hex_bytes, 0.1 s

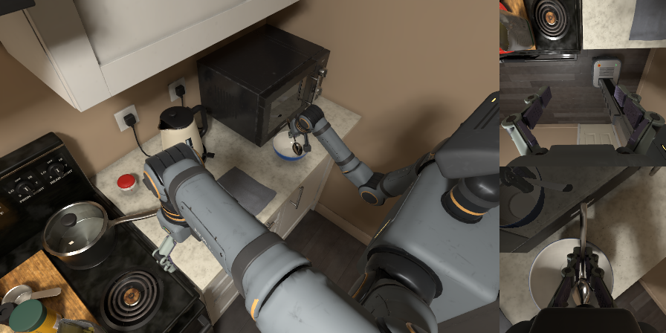R 211 828 849, -9 86 51, 98 -1 19, 7. L -88 539 238, 0 100 0, 65 0 76, 106. Camera 1816, 3 78 63, 100 -4 0

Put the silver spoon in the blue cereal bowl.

800800800800800800FFF800800800800800800000
